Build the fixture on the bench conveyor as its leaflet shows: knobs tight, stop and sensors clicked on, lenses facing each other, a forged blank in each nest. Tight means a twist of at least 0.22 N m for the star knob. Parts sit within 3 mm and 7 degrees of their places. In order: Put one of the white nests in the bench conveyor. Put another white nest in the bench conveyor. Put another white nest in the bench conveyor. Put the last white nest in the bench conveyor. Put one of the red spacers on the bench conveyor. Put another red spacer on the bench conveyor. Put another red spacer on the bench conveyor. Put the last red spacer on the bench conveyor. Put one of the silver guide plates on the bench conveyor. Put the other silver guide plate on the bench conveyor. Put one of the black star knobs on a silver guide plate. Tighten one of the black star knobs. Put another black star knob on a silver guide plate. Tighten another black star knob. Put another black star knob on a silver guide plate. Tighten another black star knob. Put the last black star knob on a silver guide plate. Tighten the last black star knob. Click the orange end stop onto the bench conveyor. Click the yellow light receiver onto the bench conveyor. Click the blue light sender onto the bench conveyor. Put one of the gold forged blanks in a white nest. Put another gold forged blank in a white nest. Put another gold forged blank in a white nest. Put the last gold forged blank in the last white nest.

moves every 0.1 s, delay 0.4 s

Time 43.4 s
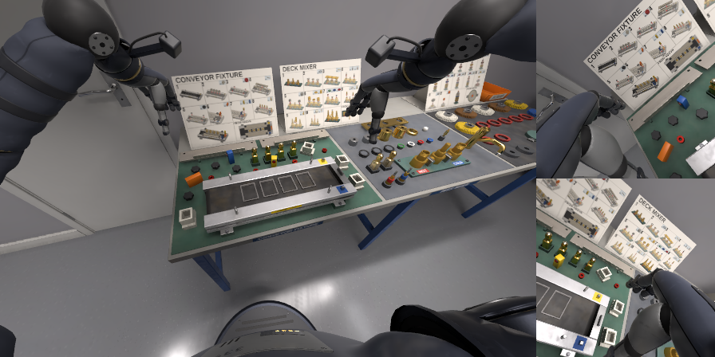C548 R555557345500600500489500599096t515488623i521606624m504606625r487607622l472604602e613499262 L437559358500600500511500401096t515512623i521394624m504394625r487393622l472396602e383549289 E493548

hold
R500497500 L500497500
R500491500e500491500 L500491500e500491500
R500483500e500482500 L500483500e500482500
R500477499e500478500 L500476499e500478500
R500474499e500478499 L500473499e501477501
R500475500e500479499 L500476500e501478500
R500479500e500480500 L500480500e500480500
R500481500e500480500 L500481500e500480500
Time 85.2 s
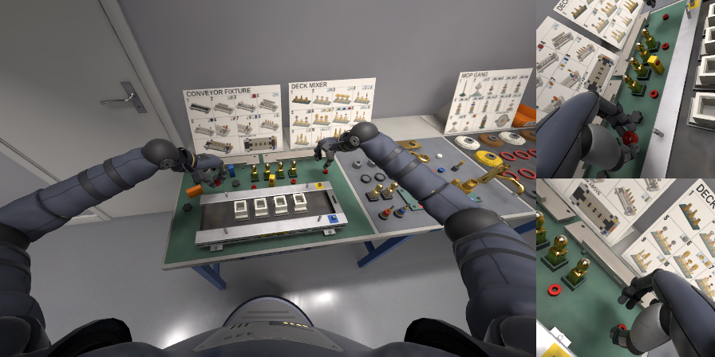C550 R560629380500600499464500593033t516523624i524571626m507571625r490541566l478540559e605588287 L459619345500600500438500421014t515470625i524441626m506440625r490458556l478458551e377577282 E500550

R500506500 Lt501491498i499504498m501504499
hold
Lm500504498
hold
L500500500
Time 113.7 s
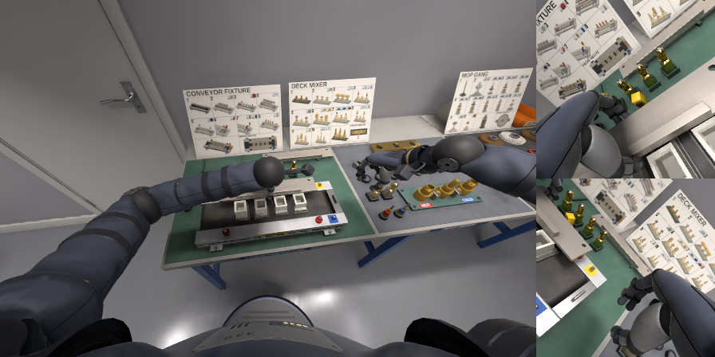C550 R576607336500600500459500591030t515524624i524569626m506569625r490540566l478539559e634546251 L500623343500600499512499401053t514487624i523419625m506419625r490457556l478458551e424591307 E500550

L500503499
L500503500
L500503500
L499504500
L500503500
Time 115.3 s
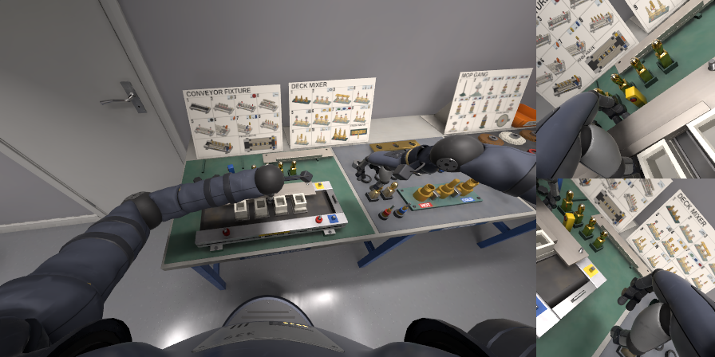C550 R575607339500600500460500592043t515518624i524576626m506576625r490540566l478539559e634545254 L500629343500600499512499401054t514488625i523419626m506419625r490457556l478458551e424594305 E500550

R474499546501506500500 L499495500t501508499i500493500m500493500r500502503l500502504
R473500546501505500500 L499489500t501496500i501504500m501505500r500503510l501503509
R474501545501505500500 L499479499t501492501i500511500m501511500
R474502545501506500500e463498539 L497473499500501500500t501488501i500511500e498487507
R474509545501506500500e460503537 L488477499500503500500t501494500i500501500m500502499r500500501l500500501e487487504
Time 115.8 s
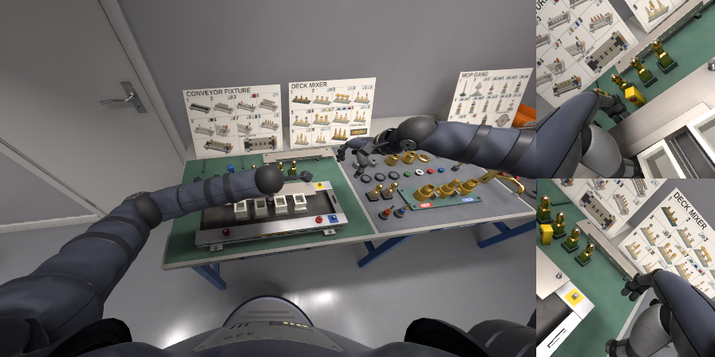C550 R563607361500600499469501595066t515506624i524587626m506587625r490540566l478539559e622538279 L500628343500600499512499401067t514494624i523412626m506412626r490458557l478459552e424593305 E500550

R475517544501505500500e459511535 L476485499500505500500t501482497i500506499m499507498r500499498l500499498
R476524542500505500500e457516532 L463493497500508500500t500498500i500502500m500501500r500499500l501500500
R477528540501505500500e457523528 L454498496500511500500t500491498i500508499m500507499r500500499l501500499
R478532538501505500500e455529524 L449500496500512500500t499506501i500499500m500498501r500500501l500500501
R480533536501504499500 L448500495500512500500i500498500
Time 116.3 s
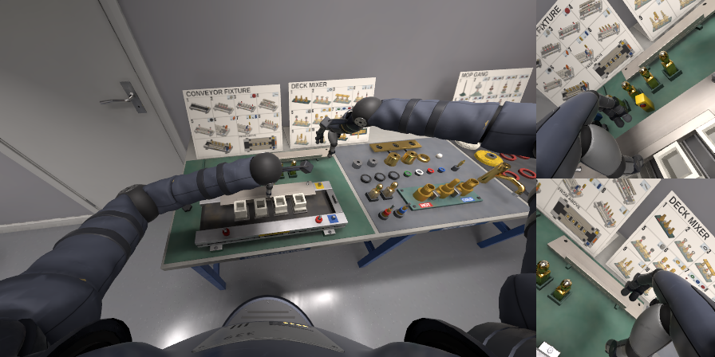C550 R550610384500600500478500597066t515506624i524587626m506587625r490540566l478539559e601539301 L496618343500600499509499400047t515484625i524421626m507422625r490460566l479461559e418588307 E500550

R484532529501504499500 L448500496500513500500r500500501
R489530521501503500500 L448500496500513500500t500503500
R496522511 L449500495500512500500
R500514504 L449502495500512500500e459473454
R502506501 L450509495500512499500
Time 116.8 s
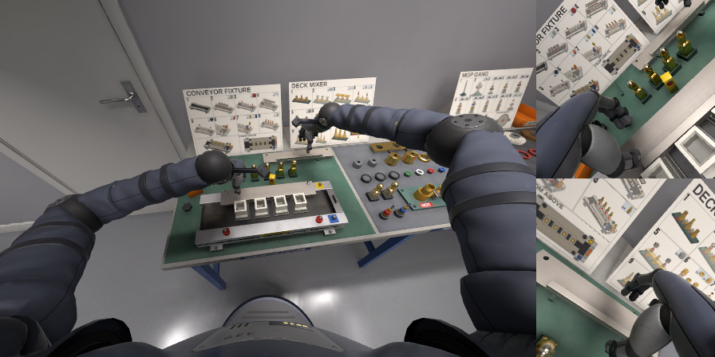C550 R538626405500600499486501599066t515506624i524587626m506587625r490540566l478539559e577554314 L470616341499600500488500401041t515481624i524425625m506424625r490460566l478461559e388582291 E500550

L451516496500511499500
R501500500 L453524497500511500500
L457530497500510500500
L467532498500508500500
L477529498500505500500
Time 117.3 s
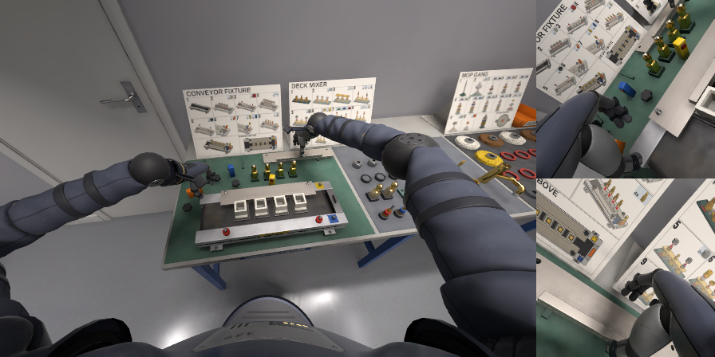C550 R536634409500600499488501599066t515506624i524587626m506587625r490540566l478539559e570561315 L442620340500600500465500406044t515483624i524424625m506424625r490460566l478461559e366570267 E500550

L488521499500503500500
L496513499
L500506500
hold
L501500500
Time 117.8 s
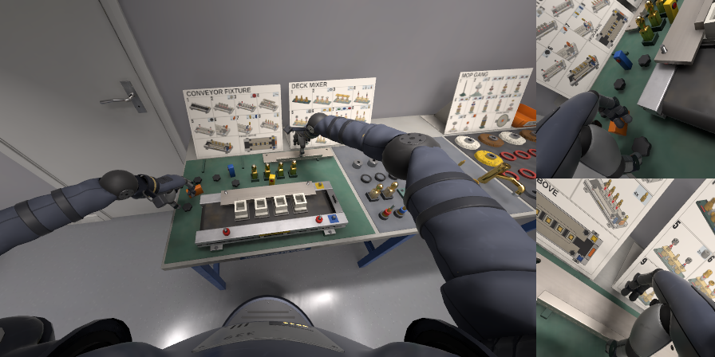C550 R536634409500600500488500599066t515506624i524587626m506587625r490540566l478539559e570561315 L423636339500600500451500413044t515483624i524424625m506424625r490460566l478461559e363566257 E500550

hold
R500501500
R500505500
R500509500
R500515500
R500519500t500502500i500498500m500498500
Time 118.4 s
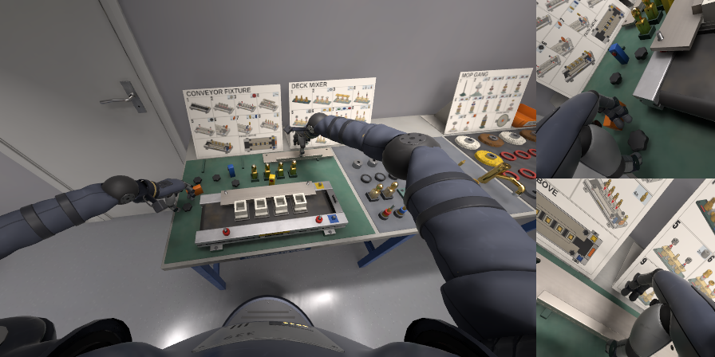C550 R536635409500600500488500599066t515506624i524587626m506587625r490540566l478539559e570561315 L423637339500600500451500413044t515483624i524424625m506424625r490460566l478461559e363567258 E500550

R500517500t500507500
R500513500501501500500t500505500i500498500m500497500
Rt500506500i500496500m500495500
R501502500500500500500t500500501i500496500m500495500
Ri500496500m500495500
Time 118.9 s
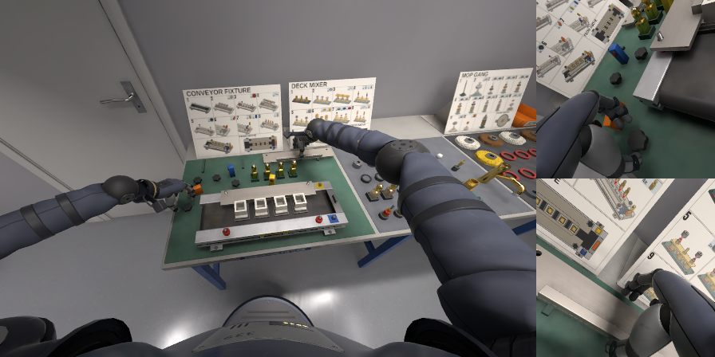C550 R536642409500600499488501599064t515507624i524586626m506586625r490540566l478539559e567567315 L423637339500600500451500413044t515483624i524424625m506424625r490460566l478461559e363567258 E500550

Ri500495500m500501500
Rt500508499i500497499m500497499
Rt501524497i499491499m500490498r500500497l501501498
Rt503537492i499484498m500483496
R500498500t503538490i498481497m500481495r500500497l501500497
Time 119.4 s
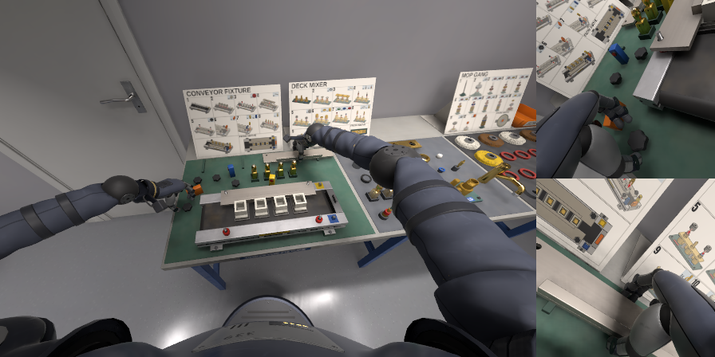C550 R537644409500600500488500599058t515509625i524582626m506582625r490540566l478539559e566568315 L423637339500600500451500413044t515483624i524424625m506424625r490460566l478461559e363567258 E500550

R500493500t503539489i498479497m499479495r500500497l500500498
R499486499500499500500t503539489r500500497l500500498
R498471496500495500500r500500497l500500498e516478501 L500499499
R497458490500490500500i499479496m500479494r500500497l501501498e526469499
R495450483501485500500e534467496
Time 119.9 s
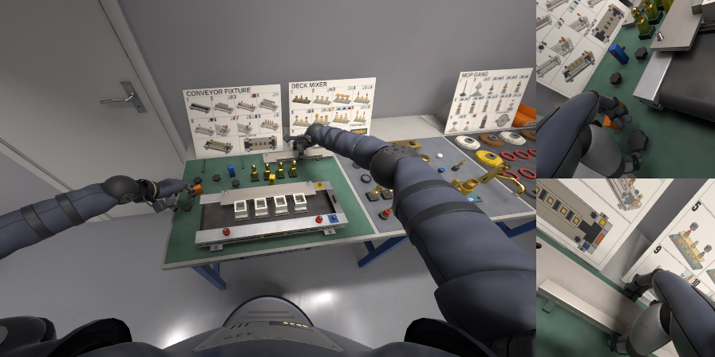C550 R536644409500600500488500599053t515513625i524581625m506581625r490540562l479539556e567567314 L423637339500600500451500413044t515483624i524424625m506424625r490460566l478461559e363567257 E500550

R493451478500480500500r500501497l500501498e534472492
R491458475499476501500e530481491
R491469474499474501500e524490492
R491482474500474500500r499501499l500501498
R490490475500475501500
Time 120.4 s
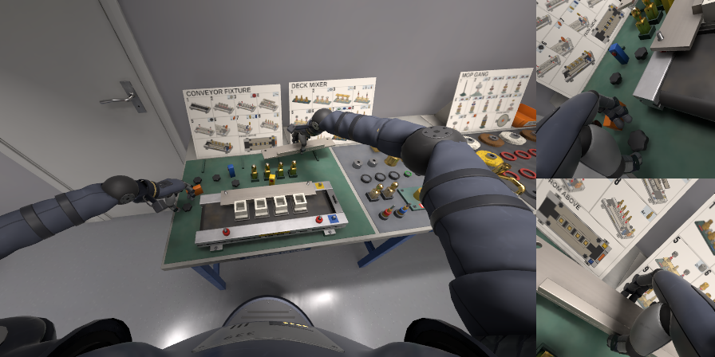C550 R534624402501600501467500594053t516513625i524581625m507581625r490540558l479541553e581554313 L423637339500600500451500413044t515483624i524424625m506424625r490460566l478461559e363567258 E500550

R490497473499475501500
R491497474499475500500r500502499
R491497474500475500500
R491498474500475501500e504507498
R491498474499475501500e501506499
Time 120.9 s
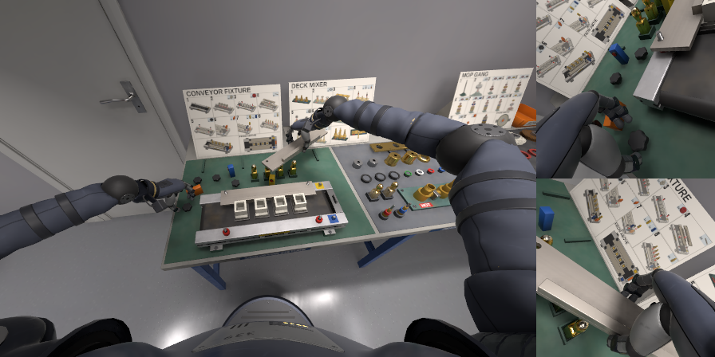C550 R529616388500600500427500568053t515513625i524581625m507581625r490542556l478542551e591553308 L423637339500600500451500413044t515483624i524424625m506424625r490460566l478461559e363567257 E500550

R490497474499475500500e499507499
R490498474500475500500e498505500
R491499474500475500500e496505502
R491498474499475500500e495504502
R491498474499475500500e493504503
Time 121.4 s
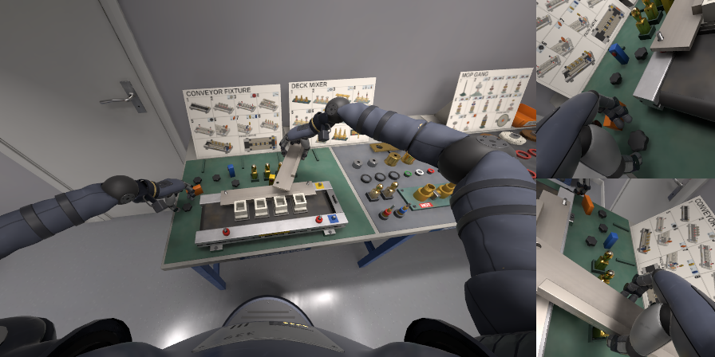C550 R524616375500600500404500527053t515513625i524581625m507581625r490543556l478542551e593558307 L423638339500600500451500413044t515483624i524424625m506424625r490460566l478461559e363567258 E500550

R491497474500475500500e492502504
R491498474500475500500e492500504
R491498474499476500500e490501505
R491498475499476500500e489501505
R491498475500475500500e489499505
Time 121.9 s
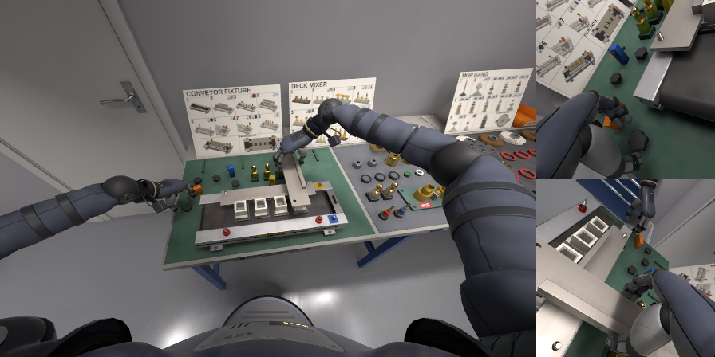C550 R519616361500600500402500479053t515513625i524581625m507581625r490543556l478542551e591561308 L423638339500600500451500413044t515483624i524424625m506424625r490460566l478461559e363567257 E500550

R491499474500475500500e488501505
R491498474500475499500e487501505
R491498474500476499500e487500505
R491498474500476500500e486498506
R491498474499475500500e486497505
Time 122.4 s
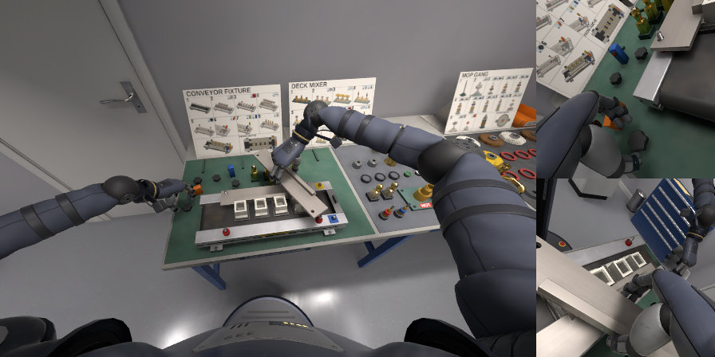C550 R513616347499600500423499437053t515513625i524581625m507581625r490543556l478542551e585561310 L423637339500600500451500413044t515483624i524424625m506424625r490460566l478461559e363567258 E500550

R492498474499475500500e485499505
R492498474500476500500e485499505
R491498474500476500500e485499504
R491499475500476500500e484499504
R492503476500477500500e483501504
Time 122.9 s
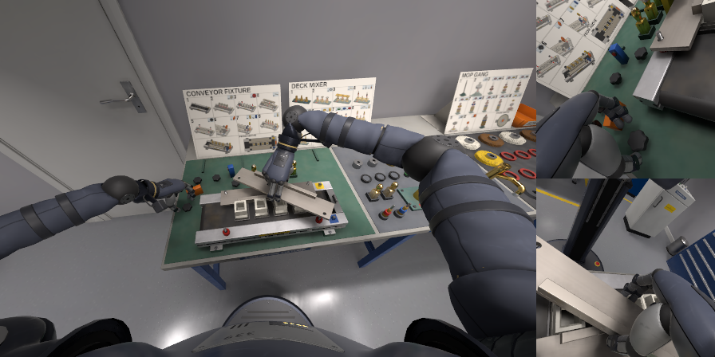C550 R508615333500600500460499408053t515513625i524581625m507581625r490543556l478542551e578561313 L423637339500600500451500413044t515483624i524424625m506424625r490460566l478461559e363567258 E500550

R493507479500479499500e483504503
R495510484500485499500e486506502
R497509490500491500500e492504501
R499504495e498502500
Re500500500
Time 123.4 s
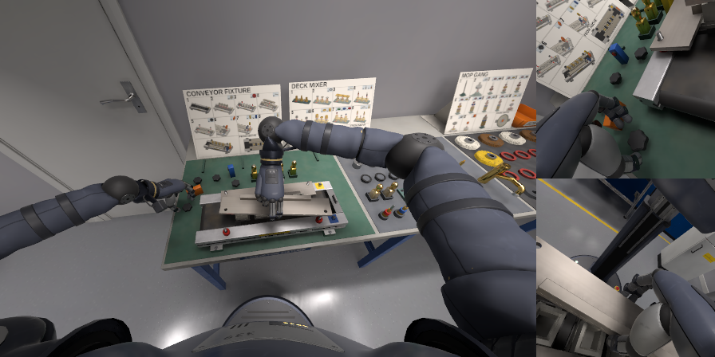C550 R503618319500600500506500400053t515513625i524581625m507581625r490543556l478542551e570562315 L423637339500600500451500413044t515483624i524424625m506424625r490460566l478461559e363567258 E500550

R500498500500500500500
hold
hold
R500500499
R500501499
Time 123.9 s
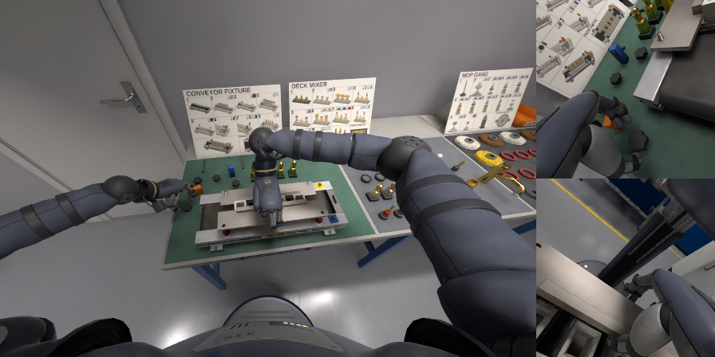C550 R503620317500600500512500401053t515513625i524581625m507581625r490543556l478542551e568563315 L423637339500600500451500413044t515483624i524424625m506424625r490460566l478461559e363567258 E500550

R500501499t504539489
R500500499
hold
hold
hold
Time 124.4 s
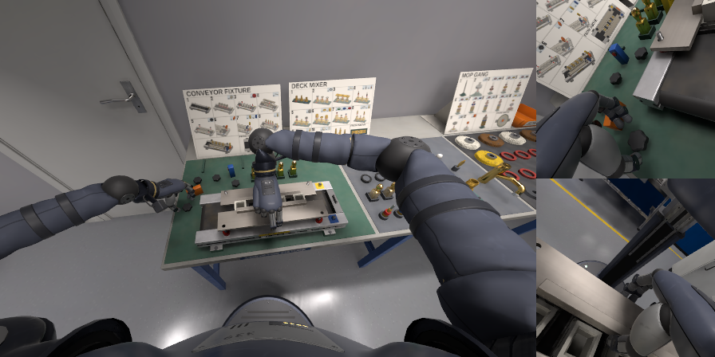C550 R502621317500600500512500401053t516513625i524581625m507581625r490543556l478542551e567563315 L423637339500600500451500413044t515483624i524424625m506424625r490460566l478461559e363567258 E500550

R500499499500500501500
R501500499500499502500
R501501499501499502500
R500503500
R500504500
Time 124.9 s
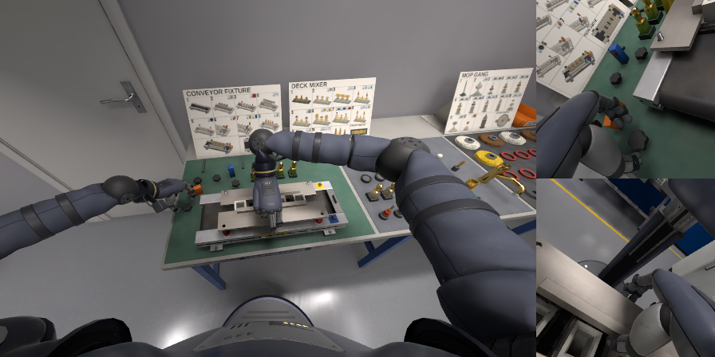C550 R502622317499600499512500401053t516512625i524581625m507581625r490543556l478542551e568564315 L423637339500600500451500413044t515483624i524424625m506424625r490460566l478461559e363567258 E500550

R500504499
R500503499
R500503500
R500504500
R500504499
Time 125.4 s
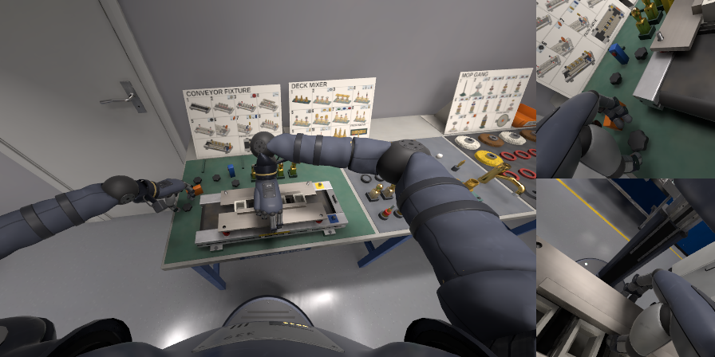C550 R503625317498600500513500401053t516512625i524581625m507581625r490543556l478542551e569565315 L423637339500600500451500413044t515483624i524424625m506424625r490460566l478461559e363567258 E500550

R500503499
R500503500
R500503500
R500502499
hold
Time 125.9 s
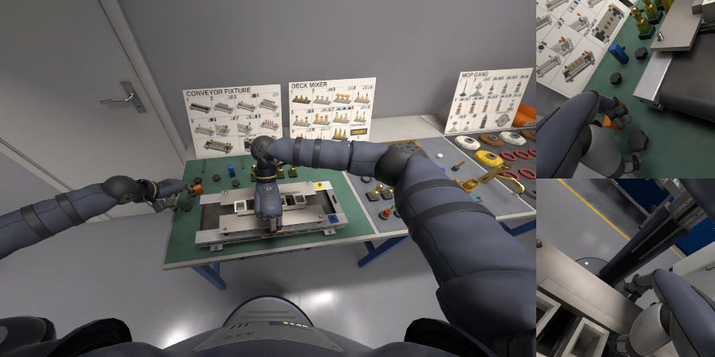C550 R503627317498600500513500401053t516512625i524581625m507581625r490543556l478542551e568567314 L423637339500600500451500413044t515483624i524424625m506424625r490460566l478461559e363567258 E500550

R500499500
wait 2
R500500500500500500500t501521497i499490499m499490498 L500506500
Rt500501500i500499500m500499500 L500512500t500499500
Rt500499500i500501500m500501500 L500515500t501495500i500502500m500503500
Rt500498500i500503500m500503500 L500514500t500496500i500503500
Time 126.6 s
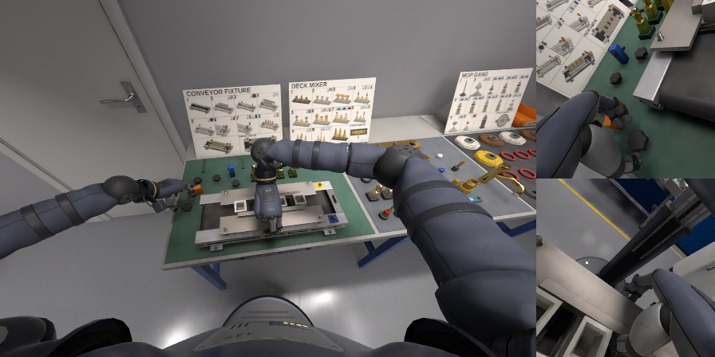C550 R502629317498600500513500401053t516512625i524580625m507580625r490543556l478542551e568568314 L423637339500600500451500413044t515483624i524424625m506424625r490460566l478461559e363567258 E500550

Rt500497500i500504500m500504500 L501508500t500495500i500505500m500505500
Rt500492499i500508500m500508500r500499502l500499501 L501502500t500496500i500505500m500505500
Rt499493499i500506500m500506500r500496504l500498505 Lt500496500i500505500m500505500
Rt499497500i500502500m500502500r500499505l500499504 Lt500496500i500505500m500505500
Rt499501500r500499503l501498504 Lt500499500i500505500m500505500
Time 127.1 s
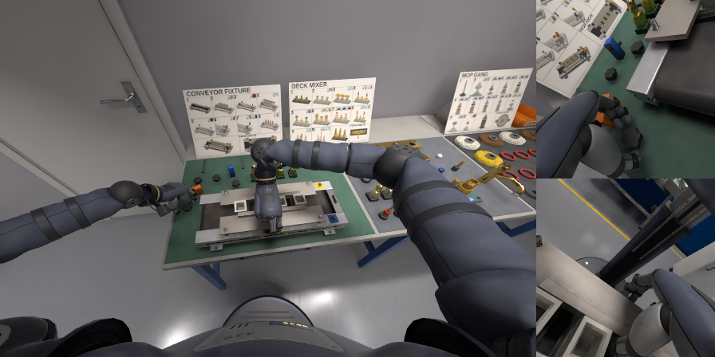C550 R502629317498600500513500401060t516509625i524584625m506584625r490543556l478542551e568568314 L423644339500600500451500413036t515479624i524427625m506427625r490460566l478461559e364570259 E500550

Rr500501504l501499504 Lt500498500i500501500m500501500
Rt500502500l501499504 Lt501492498i500502499m500503498r500500499l501500499
Rr500501503 Lt501485496i499504498m500505497r500500497l501500497
Ri499500500r500500502 Lt501485496i499506498
R501499499l500500501 Li499507499m500507498r500500497l501500497
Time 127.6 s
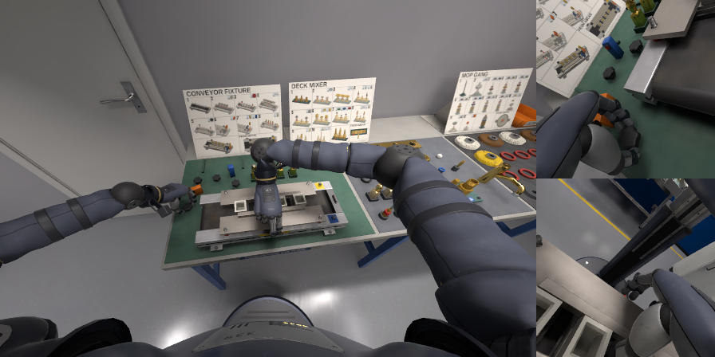C550 R502629317498600500513500401069t515504624i524589625m507588626r490541562l479539556e568568314 L423644339500600500451500413029t515477625i524433626m506433626r490460566l478461559e364570259 E500550

R501494499r500499501 L500500500r500500497l501500498
R500487500r500499501e501489502 Ll500500498
R501475501500501500500 Lr500500497l500500498
R503465501500504500500
R510461503500512500500 Lr500499497l500499498
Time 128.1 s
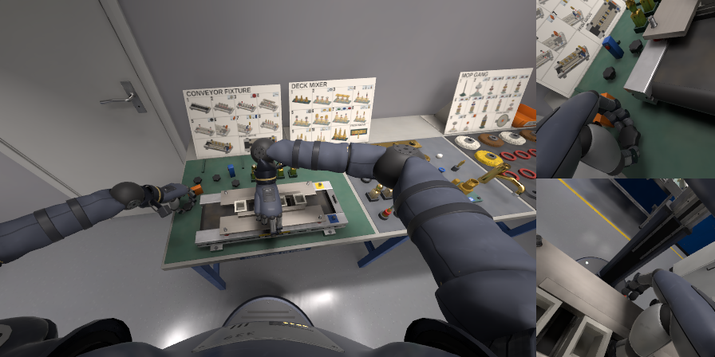C550 R503628317498600500513500401068t515505624i523589625m507588626r490541565l479539559e568567314 L423644339500600500451500413027t515474624i524432625m506432625r490460562l479461556e364570259 E500550

R519464505500521500500
R529474507499531500500e547488487
R536485509499538500500e555492480 L500499500r500499498l500499499
R538494510499541500500e558496473 L500495500
R538499510500542500500e557497467 L501488500
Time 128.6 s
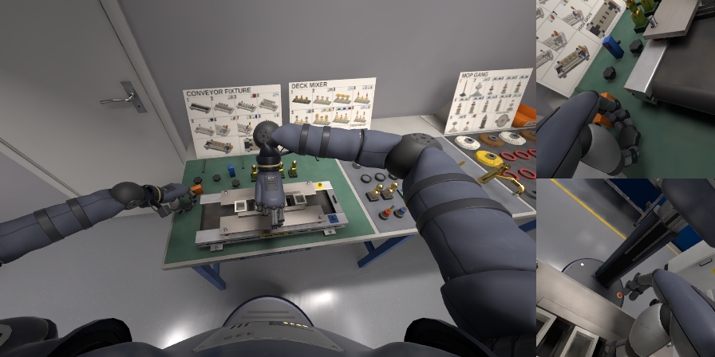C550 R506612318498600501500501400068t515505624i523589625m507588626r490540566l479539560e577559314 L423644339500600500451500413027t515474624i524432626m506432625r490459558l479460553e364570259 E500550

R538500510500543500500e554498462 L501476500i499508498r499498499l500499499
R538499510500543500500e550498458 L503466500500499500500
R538500510499542500500e543497457 L511459501500497500500
R539500511499542500500e538494456 L521458502499494500500
R539500511500543500500 L533463504500491500500
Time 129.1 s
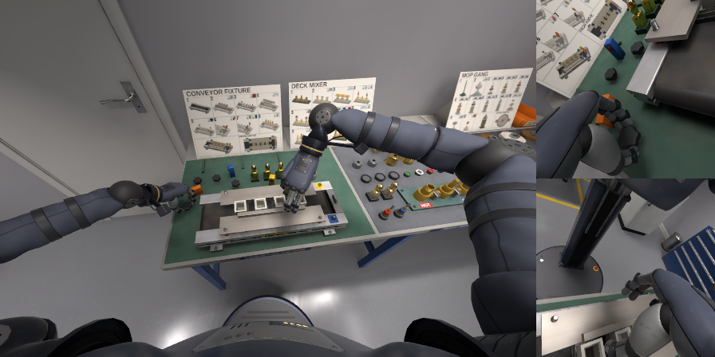C550 R525606323499600501432501427068t515505624i523589625m507588626r490540566l479539560e607555297 L423640339500600500451500413027t515474624i524432626m506432625r490458556l478459552e363568258 E500550

R538500511500543500500 L543471505500488500500
R538500511500542500500 L548480507500487500500e521519542
R538500510500542500500 L549491507500487500500e528522546
R538500510500542500500 L546498506500487500500e530522543
R537500510500542500500 L540502505500489500500
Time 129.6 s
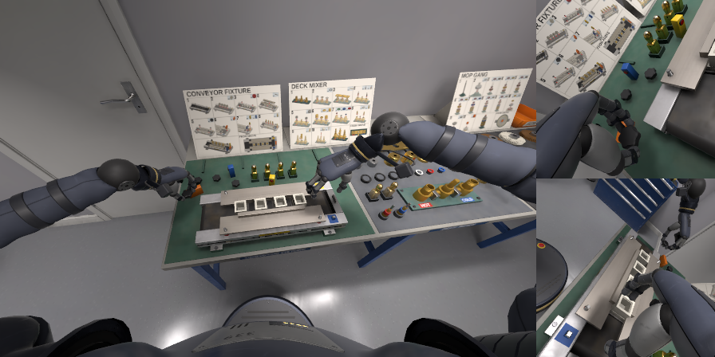C550 R547606328500600501400500500068t515505624i523589625m507588626r490540566l479539560e627553273 L435620340500600500461500408027t515474624i524432625m506432625r489457556l478458551e366569266 E500550

R535500510500540500500 L528505504500492500500
R531499509500535500500 L517507502500495500500
R522499506500526500500 L507505500
R513500504500516500500
R505500502500507500500
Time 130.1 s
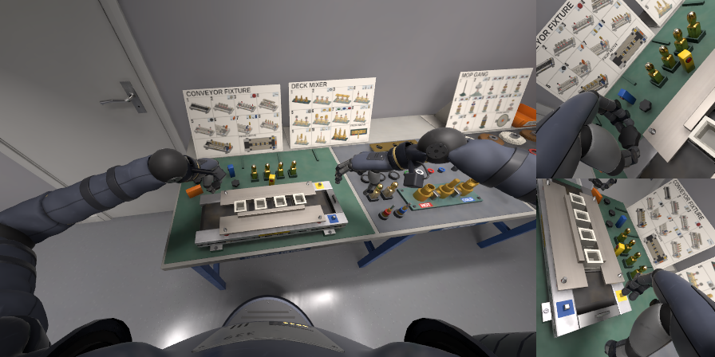C550 R569606334500600500436500577068t515505624i523589625m507588626r490540566l479539560e634552253 L460617343500600500484500401027t515474624i524432625m506432625r489457556l478458551e381579286 E500550

L500500500
hold
L500500500
R500500499
L499502499501500499500
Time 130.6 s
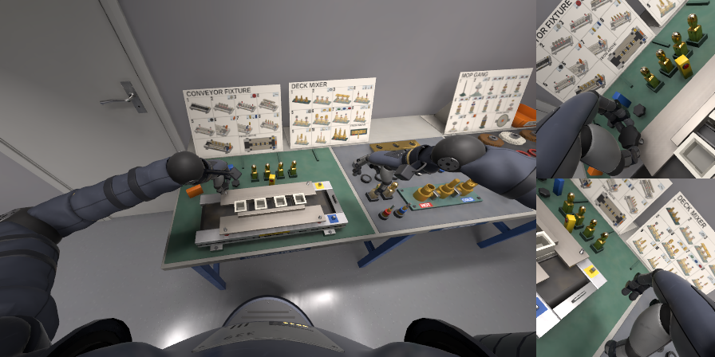C550 R576606336500600501459499591068t515505624i523589625m507588626r490540566l479539560e635552250 L462618343500600500486500401027t515474624i524432625m506432625r489457556l478458551e383581288 E500550

L499505499501500498500
L499508499
L499509500
L500508500
L500506500500503500500
L500503500501521500500
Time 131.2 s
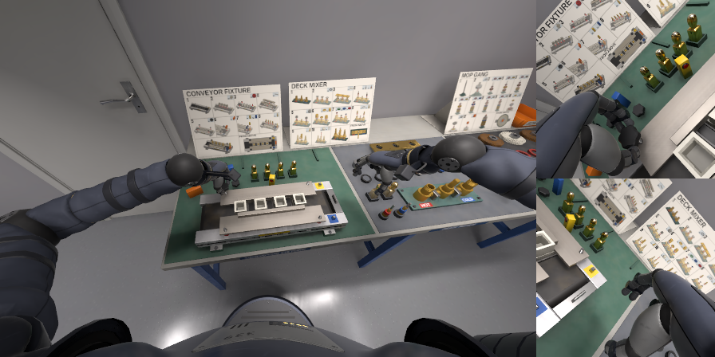C550 R576606336500600501459499591068t515505624i523589625m507588626r490540566l479539560e635552250 L462620343502600501486501401027t515474624i524432625m506432625r489457556l478458551e382582286 E500550

L500501499501541501500
L500501499501546501500e483474492
L500501499501543500500
L500500500500536499500
L500500500500520499500
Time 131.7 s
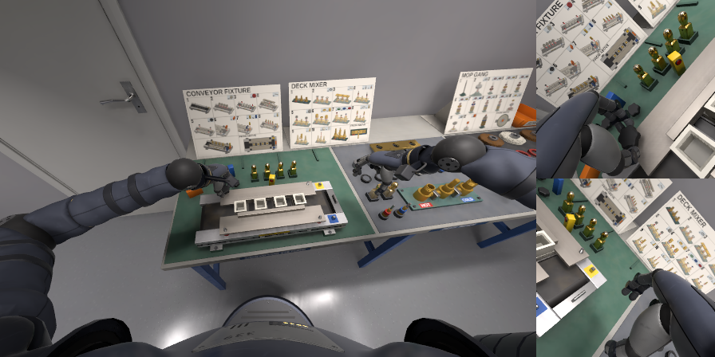C550 R576606336500600500459499591068t515505624i523589625m507588626r490540566l479539560e635551250 L461623343502600501465501407027t515474624i524432625m506433625r489457556l478458551e378579283 E500550

hold
L500500499500501500500
R500500500500501500500
hold
hold
